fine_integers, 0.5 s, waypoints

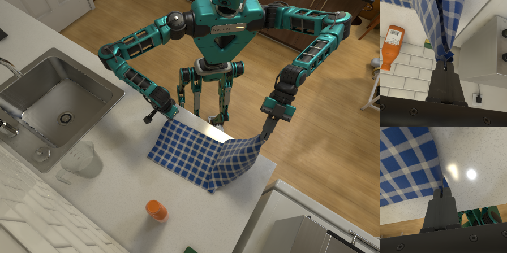R 369 -307 54, -14 16 -98, -74 -68 0, 2. L 611 -13 258, 61 -43 -66, 57 82 0, 2. Camera 865 -345 933, -44 12 -89, 19 98 4
36874,-30716,5371,-27851,12202,2901,161,61147,-1260,25824,6951,22114,-3143,207

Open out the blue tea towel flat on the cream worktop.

32806,-44505,18781,-29629,12376,-3267,0,61037,-560,32811,6589,20644,-3621,454
